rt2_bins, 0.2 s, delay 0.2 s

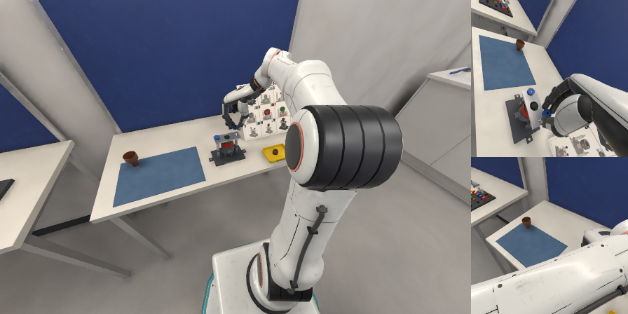R 606 -14 180, 0 1 -100, 68 73 1, 15, tips 22 49 176, 34 85 178, 8 86 178, -14 61 79, -31 59 72. Camera 20 136 592, 68 -17 -72, -25 -97 0

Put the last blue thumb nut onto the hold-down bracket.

0 128 128 125 128 128 128 253 128 128 128 128 127 128 127 127 127 128 128 128 128 128 128
